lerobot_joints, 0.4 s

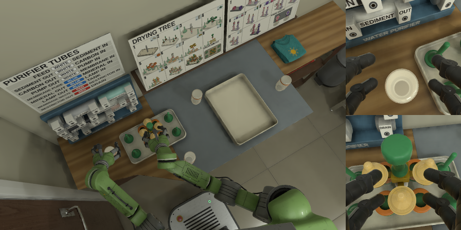R joints -37 -10 73 55 2 -99 157, 595 45 178, 70 -6 -71, -8 -100 0, 52, tips 18 -34 147, 18 34 147, -18 34 147, -18 -34 146. L joints 20 -5 62 63 59 -104 87, 642 279 159, 62 -25 -74, -38 -93 0, 70, tips 18 43 147, 18 -43 146, -18 -43 146, -18 43 146. Torso joints 731. Base. Camera 262 109 1397, 29 -15 -95, -47 -88 -1
{"right_j1.pos": -37.3, "right_j2.pos": -10.4, "right_j3.pos": 73.0, "right_j4.pos": 55.3, "right_j5.pos": 1.8, "right_j6.pos": -98.7, "right_j7.pos": 157.0, "right_grip.pos": 41, "right_thumb_x.pos": 18.4, "right_thumb_y.pos": -34.2, "right_thumb_z.pos": 146.8, "right_index_x.pos": 18.4, "right_index_y.pos": 33.9, "right_index_z.pos": 146.8, "right_middle_x.pos": -18.4, "right_middle_y.pos": 33.9, "right_middle_z.pos": 146.6, "right_ring_x.pos": -18.4, "right_ring_y.pos": -33.9, "right_ring_z.pos": 146.4, "left_j1.pos": 19.5, "left_j2.pos": -5.1, "left_j3.pos": 61.7, "left_j4.pos": 63.1, "left_j5.pos": 59.0, "left_j6.pos": -103.9, "left_j7.pos": 87.1, "left_grip.pos": 56, "left_thumb_x.pos": 18.4, "left_thumb_y.pos": 42.9, "left_thumb_z.pos": 146.8, "left_index_x.pos": 18.4, "left_index_y.pos": -43.3, "left_index_z.pos": 146.4, "left_middle_x.pos": -18.4, "left_middle_y.pos": -42.9, "left_middle_z.pos": 146.2, "left_ring_x.pos": -18.4, "left_ring_y.pos": 43.4, "left_ring_z.pos": 146.5, "t1.pos": 731.2, "forward.pos": 0.0, "left.pos": 0.0, "turn_left.pos": 0.0}

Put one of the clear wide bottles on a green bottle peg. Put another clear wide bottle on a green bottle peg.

{"right_j1.pos": -37.1, "right_j2.pos": -7.7, "right_j3.pos": 76.6, "right_j4.pos": 54.0, "right_j5.pos": 4.8, "right_j6.pos": -104.5, "right_j7.pos": 157.1, "right_grip.pos": 41, "right_thumb_x.pos": 18.4, "right_thumb_y.pos": -34.3, "right_thumb_z.pos": 146.8, "right_index_x.pos": 18.4, "right_index_y.pos": 34.1, "right_index_z.pos": 146.8, "right_middle_x.pos": -18.4, "right_middle_y.pos": 34.1, "right_middle_z.pos": 146.5, "right_ring_x.pos": -18.4, "right_ring_y.pos": -33.1, "right_ring_z.pos": 145.9, "left_j1.pos": 19.5, "left_j2.pos": -5.1, "left_j3.pos": 61.7, "left_j4.pos": 63.1, "left_j5.pos": 59.0, "left_j6.pos": -103.9, "left_j7.pos": 87.1, "left_grip.pos": 56, "left_thumb_x.pos": 18.4, "left_thumb_y.pos": 43.1, "left_thumb_z.pos": 146.9, "left_index_x.pos": 18.4, "left_index_y.pos": -42.9, "left_index_z.pos": 146.4, "left_middle_x.pos": -18.4, "left_middle_y.pos": -43.3, "left_middle_z.pos": 146.3, "left_ring_x.pos": -18.4, "left_ring_y.pos": 43.7, "left_ring_z.pos": 146.5, "t1.pos": 731.3, "forward.pos": 0.0, "left.pos": 0.1, "turn_left.pos": 0.0}
